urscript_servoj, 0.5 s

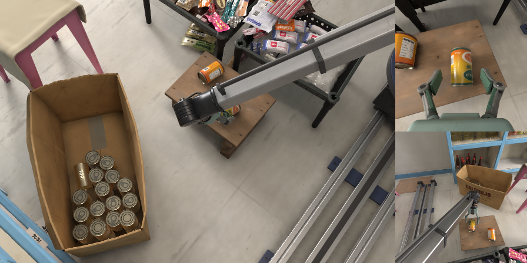R joints -55 66 276 276 -15 -107 159, 552 605 192, -16 -66 -73, -97 23 0, 81. Torso joints 275. Base. Camera 235 1184 1484, 24 -33 -92, -77 -63 3
servoj([-0.9530, 1.1584, 0.276, 0.276, -0.2699, -1.8598, 2.7765])
rq_move(40)
set_torso([0.275])
set_base([0.000, 0.000, 0.0000])

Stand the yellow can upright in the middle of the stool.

servoj([-0.9426, 1.1270, 0.271, 0.271, -0.2770, -1.8255, 2.7721])
